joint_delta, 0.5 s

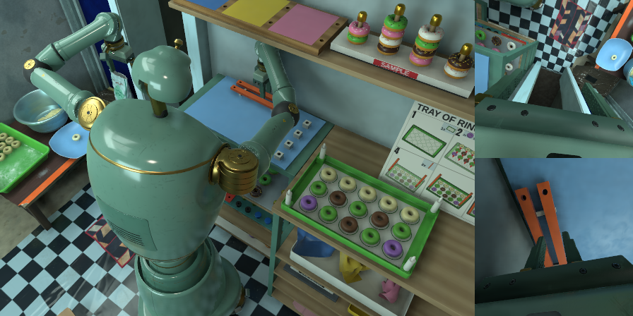R joints 90 6 -58 57 112 -136 14, 636 -79 79, 0 0 -100, -99 17 0, 31. L joints 141 84 -109 117 149 -131 80, 407 420 169, 0 0 -100, 1 100 0, 110. Torso joints 218. Base. Camera -446 -562 1105, 55 32 -77, 47 -88 -3

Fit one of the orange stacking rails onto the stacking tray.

R477418498393374607408510 L500501500500500500500500 B500500500
